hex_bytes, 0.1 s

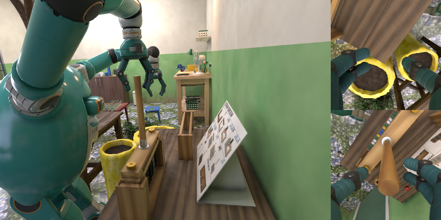R -101 95 650, 0 100 0, 83 0 55, 50, tips 0 -34 145, 12 33 147, -12 33 147. L -68 221 1135, 0 100 -1, -93 0 -37, 45, tips 0 32 145, 12 -31 147, -12 -31 147. Base. Camera 504, -2 28 96, 100 6 0

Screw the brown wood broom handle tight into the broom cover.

8057FE8048017FF94099A800800800800800800800800800800800800800800800A3B800800800800800800800800800800800800
